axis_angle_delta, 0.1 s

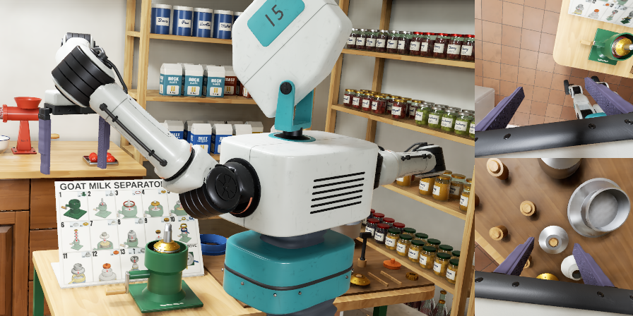R 324 -482 861, 0 0 -100, 44 -90 0, 82. L 426 310 1208, 0 0 -100, 0 -100 0, 128. Base. Camera -799 1010 1530, 70 -69 -20, -69 -72 8

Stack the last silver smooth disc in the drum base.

right position: 0.0 0.1 -0.1; rotation: 0.35 0.40 -0.84 0.1
left position: 0.0 0.0 0.0
base: 0.0 0.0 0.0
